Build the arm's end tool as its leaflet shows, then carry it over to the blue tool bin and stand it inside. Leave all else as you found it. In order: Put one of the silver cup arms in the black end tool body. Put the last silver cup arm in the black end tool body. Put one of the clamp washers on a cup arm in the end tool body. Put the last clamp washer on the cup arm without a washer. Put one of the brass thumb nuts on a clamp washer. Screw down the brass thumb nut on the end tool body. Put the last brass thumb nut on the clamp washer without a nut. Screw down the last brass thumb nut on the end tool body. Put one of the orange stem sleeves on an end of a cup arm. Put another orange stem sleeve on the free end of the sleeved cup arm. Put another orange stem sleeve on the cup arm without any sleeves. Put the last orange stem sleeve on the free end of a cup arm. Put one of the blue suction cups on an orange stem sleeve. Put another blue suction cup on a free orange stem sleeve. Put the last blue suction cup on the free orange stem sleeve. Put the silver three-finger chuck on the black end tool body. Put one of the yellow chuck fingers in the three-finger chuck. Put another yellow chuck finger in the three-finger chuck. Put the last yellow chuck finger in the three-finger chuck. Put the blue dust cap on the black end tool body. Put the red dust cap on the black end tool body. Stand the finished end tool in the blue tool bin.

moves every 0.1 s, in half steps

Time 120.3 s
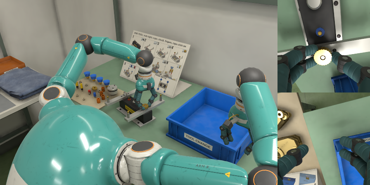C531 R572647408500600500439500579051t500466645i512534647m488534647e560612338 L499670503498600499592502540019t500519645i512483646m488482646e433606536

L500498500500554500500
L500498500500552500500
L499496498500554500500
L499496498500554500500e500500500
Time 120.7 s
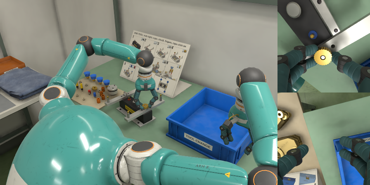C531 R572647408500600500439500579051t500466645i512534647m488534647e560612338 L499670503498600500600502500019t500519645i512483646m488483646e434608536

L499498498500552500500
L499496498500552500500
L499498498499554498500
L499498498499554498500
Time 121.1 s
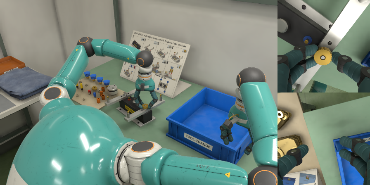C531 R572647408500600500439500579051t500466645i512534647m488534647e560612338 L499670503499600501592501461019t500519645i512483646m488483646e434609537

L499498498500554500500
L500498500500554500500e500500500
L500498500500552500500
L499498498500552500500
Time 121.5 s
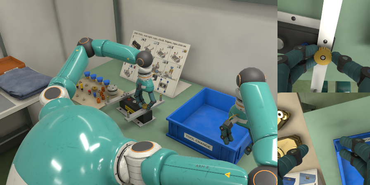C531 R572647408500600500439500579051t500466645i512534647m488534647e560612338 L499670503499600501569502428019t500519645i512483646m488483646e434610537

L500498500500554500500
L500496500500554500500
L500496500500552500500
L500498500500552500500
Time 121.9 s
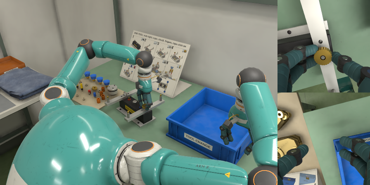C531 R572647408500600500439500579051t500466645i512534647m488534647e560612338 L499670503499600502536502407019t500519645i512483646m488483646e434613538

L500498500499554498500
L498498499499554498500e494500502
L498498499500552500500
L500498500500552500500
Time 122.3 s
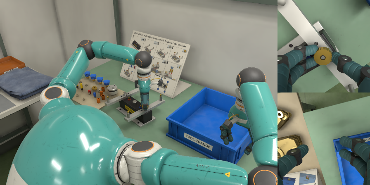C531 R572647408500600500439500579051t500466645i512534647m488534647e560612338 L499670503500600502496502400019t500519645i512483646m488483646e434613538

L498498501500554500500
L498496501500554500500t500479490i500517493m500519493
L498496501500552500500
L498496501500552500500t500476489i500519492m500520492
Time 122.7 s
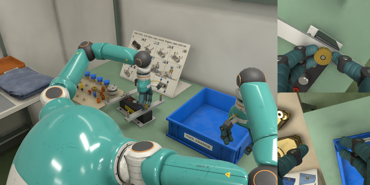C531 R572647408500600500439500579051t500466645i512534647m488534647e560612338 L499670503501600502462502408019t500519645i512483646m488483647e433616539

L498496501500554500500t500475488m500522491
L500496500501554502500e502500499
L500496500500554500500i500520491
L500496500500554500500
